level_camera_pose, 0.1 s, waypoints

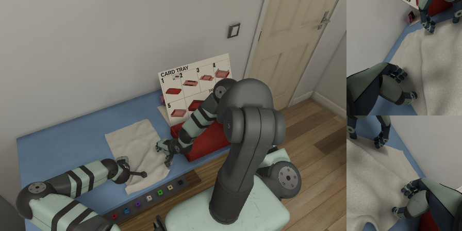R -47 895 638, -8 99 9, -69 -12 71, 42, tips 12 13 104, 18 68 105, 3 69 105, -10 69 102. L -206 895 551, -4 99 12, 24 12 -96, 44, tips 12 -12 104, 18 -69 105, 3 -69 105, -11 -69 102. Base. Camera 911, 0 71 71, 100 0 0
R488724409492599509431488571042t500500500i500500500m500500500r500500500 L448724388496599512524512404044t500500500i500500500m500500500r500500500 B500500500

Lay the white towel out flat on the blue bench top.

R491725404492599509431488571047t502495500i500499500r500499500 L450725383496599512524512404047t501503500i500501500m500501500r500501500
